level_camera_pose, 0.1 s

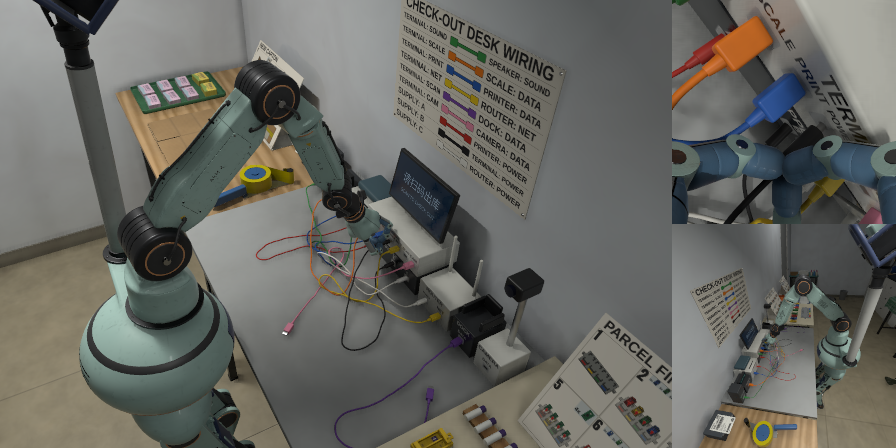R 120 1012 1146, 47 86 20, 75 -27 -61, 1, tips 0 -8 133, 7 4 129, -8 7 133. Base. Camera 1112, 0 63 77, 100 0 0
R530753537547586520575473439001t500500500i500500500m500500500 B500500500

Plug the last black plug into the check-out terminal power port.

R532753537548585521575473439000t500507496i497498499m508493493
